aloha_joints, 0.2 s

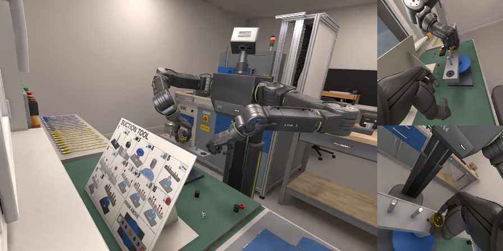R joints 97 14 -110 78 138 -80 -104, 441 6 974, 0 0 -100, -92 39 0, 19, tips 12 17 104, 12 60 106, 5 36 62, -8 34 56, -18 33 50. L joints 67 71 -72 113 106 -57 -17, 440 211 982, -21 -16 -96, -57 82 0, 17, tips 14 -19 90, 14 -60 92, 5 -37 62, -8 -34 55, -18 -33 50. Torso joints 741. Base. Camera 992 625 1273, -66 -70 -27, -74 66 8
[1.167, 1.240, -1.262, 1.968, 1.858, -0.987, -0.298, 0.21, 0.014, -0.019, 0.090, 0.014, -0.060, 0.092, 0.005, -0.037, 0.062, -0.008, -0.034, 0.055, -0.018, -0.033, 0.050, 1.687, 0.238, -1.912, 1.359, 2.409, -1.404, -1.817, 0.23, 0.012, 0.017, 0.104, 0.012, 0.060, 0.106, 0.005, 0.036, 0.062, -0.008, 0.034, 0.056, -0.018, 0.033, 0.050, 0.741, 0.000, 0.000, 0.000]

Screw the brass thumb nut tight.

[1.166, 1.239, -1.263, 1.968, 1.857, -0.987, -0.298, 0.21, 0.013, -0.019, 0.091, 0.014, -0.060, 0.092, 0.005, -0.037, 0.062, -0.008, -0.034, 0.055, -0.018, -0.033, 0.050, 1.685, 0.234, -1.912, 1.350, 2.408, -1.407, -1.818, 0.13, 0.012, 0.021, 0.104, 0.012, 0.053, 0.105, 0.005, 0.037, 0.062, -0.008, 0.034, 0.055, -0.018, 0.033, 0.050, 0.741, 0.000, 0.000, 0.000]
